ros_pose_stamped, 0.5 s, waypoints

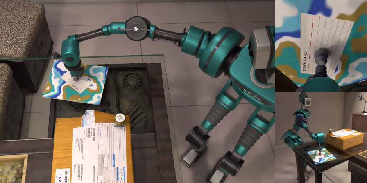R 404 -632 16, 0 0 -100, -93 -38 0, 40. Camera 846 44 1158, -43 -32 -85, -65 76 4
pose: {position: {x: 0.4041, y: -0.6321, z: 0.0156}, orientation: {x: 0.830, y: -0.557, z: 0.001, w: 0.000}}
gripper: {position: 0.0400}

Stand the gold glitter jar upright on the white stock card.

pose: {position: {x: 0.4173, y: -0.5642, z: 0.1377}, orientation: {x: 0.830, y: -0.557, z: 0.000, w: 0.001}}
